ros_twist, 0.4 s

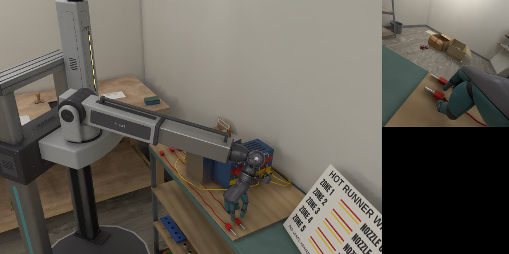R 756 -7 889, 18 -14 -97, -59 -80 0, 10, tips 15 27 122, 15 69 123, 6 36 87, -9 31 79, -18 32 70. Base. Camera 1038 -1094 1884, -36 80 -48, 91 41 1

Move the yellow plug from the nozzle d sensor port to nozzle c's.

twist: {linear: {x: 0.000, y: -0.001, z: -0.026}, angular: {x: 0.00, y: 0.00, z: 0.00}}
gripper: {position: 0.010}
thumb: {thumb_x: 0.000, thumb_y: 0.000, thumb_z: 0.000}
index: {index_x: 0.000, index_y: 0.000, index_z: 0.000}
middle: {middle_x: 0.000, middle_y: 0.000, middle_z: 0.000}
ring: {ring_x: 0.000, ring_y: 0.000, ring_z: 0.000}
little: {little_x: 0.000, little_y: 0.000, little_z: 0.000}
cmd_vel: {linear: {x: 0.000, y: 0.000}, angular: {z: 0.000}}
